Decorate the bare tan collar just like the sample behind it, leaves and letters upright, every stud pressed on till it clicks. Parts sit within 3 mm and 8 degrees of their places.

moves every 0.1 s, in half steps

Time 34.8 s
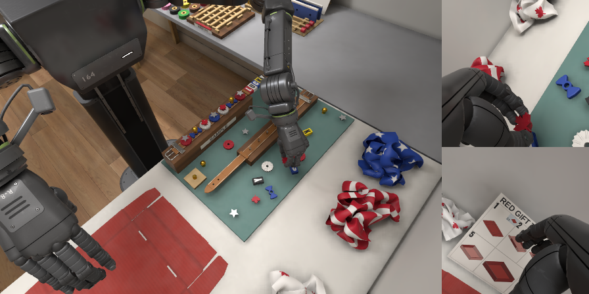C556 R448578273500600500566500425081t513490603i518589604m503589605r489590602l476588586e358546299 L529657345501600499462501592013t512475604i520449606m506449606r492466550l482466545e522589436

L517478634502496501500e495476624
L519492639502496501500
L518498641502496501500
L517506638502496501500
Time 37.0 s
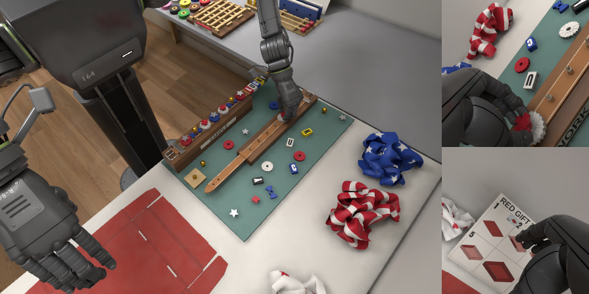C556 R448578273500600500566500425081t513490603i518589604m503589605r489590602l476588586e358546299 L535663387500600500455500589013t513475604i521449606m505449606r492465549l482466545e513585475

L497508501
L497510501t502484495r500499499l500499499
Ll500500499
hold
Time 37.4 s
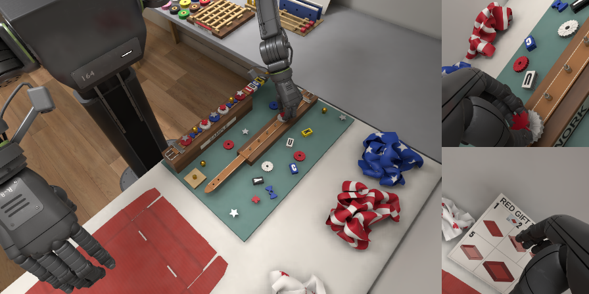C556 R448578273500600500566500425081t513490603i518589604m503589605r489590602l476588586e358546299 L534664387500600500455500589009t513474604i520451605m505452604r492464548l482465544e513586474

hold
L500502500t502487496i499506498m500503499r499500499
L500498500t501490498i500505499m500501500
L500496500t501493498i500503499m501500500
L499494502t501494499r500500501
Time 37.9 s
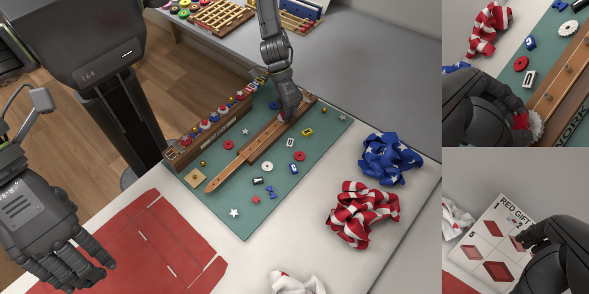C556 R448579273500600500566500425081t513490603i518589604m503589605r489590602l476588586e358546299 L535664387500600501455499589010t513474605i521451605m505451605r491464547l481465543e513586474

L497490501t501495499i499502500m501500500r500501502l501500501
L497488501t500496499r500501503l501501502
Lm499500500l501501503
Lt500497499i500502499r500501503
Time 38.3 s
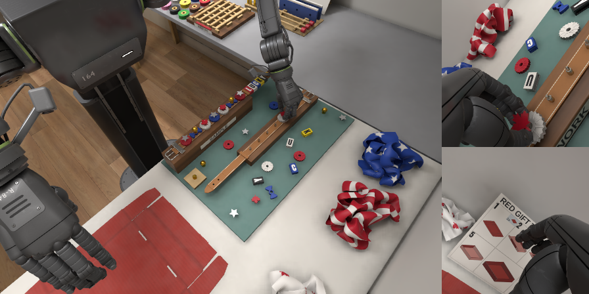C556 R448578273500600500566500425081t513490603i518589604m503589605r489590602l476588586e358546299 L534662387500600501455500589012t512474605i520450606m506450605r491465550l482466545e513585475

Ll500500502
hold
Lr500500501l500500501
Lt501498500r500500501l500500501
